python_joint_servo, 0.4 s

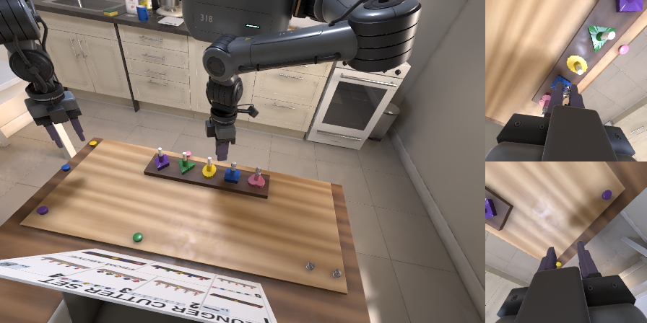R joints 102 67 -120 115 -71 -4 86, 398 -370 158, 0 0 -100, 77 -64 0, 42. L joints 91 14 -111 119 -71 -9 129, 317 39 135, 0 0 -100, -91 -42 0, 16. Torso joints 618. Base. Camera 828 133 604, -73 -4 -69, -16 98 11
right.servo_j([1.784, 1.166, -2.097, 2.003, -1.238, -0.062, 1.501])
right.gripper.move(0.042)
left.servo_j([1.594, 0.242, -1.942, 2.081, -1.241, -0.153, 2.249])
left.gripper.move(0.016)
torso.move(0.618)
base.move(0.000, 0.000, 0.000)

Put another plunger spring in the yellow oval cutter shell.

right.servo_j([1.782, 1.166, -2.097, 2.003, -1.235, -0.063, 1.500])
left.servo_j([1.615, 0.110, -1.970, 2.022, -1.195, -0.126, 2.317])
left.gripper.move(0.008)
